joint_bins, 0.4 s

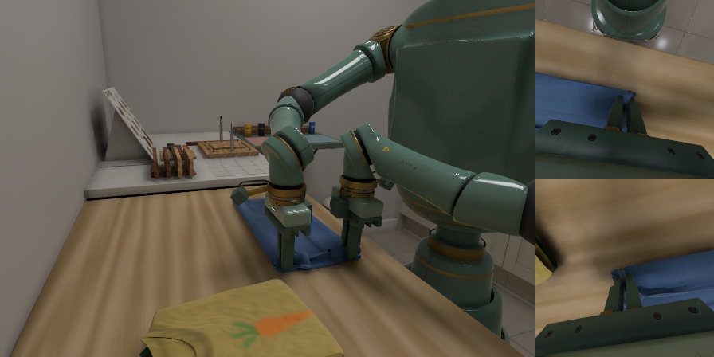R joints 69 6 -86 69 95 -98 -80, 484 1 16, -1 0 -100, -10 -99 0, 7. L joints 47 15 -74 106 85 -125 117, 349 18 17, 4 -1 -100, 10 99 0, 9. Torso joints 341. Base. Camera 755 503 347, -40 -87 -29, -91 41 2

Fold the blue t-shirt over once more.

136 140 131 149 141 117 139 14 142 124 124 135 150 112 151 15 128 128 128 128
